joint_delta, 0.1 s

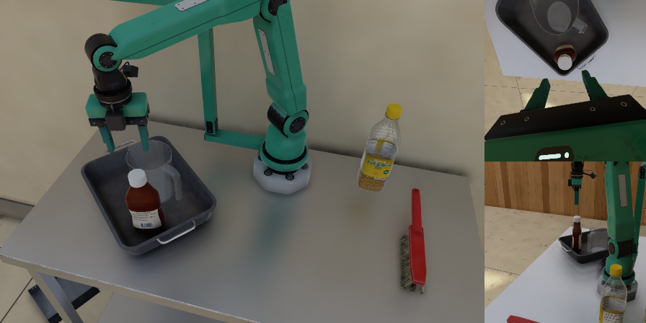R joints 45 9 90 81 -64, 298 -300 303, 0 0 -100, -32 95 0, 63. Camera 846 98 872, -69 -18 -70, -26 97 0

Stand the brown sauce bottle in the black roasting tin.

done
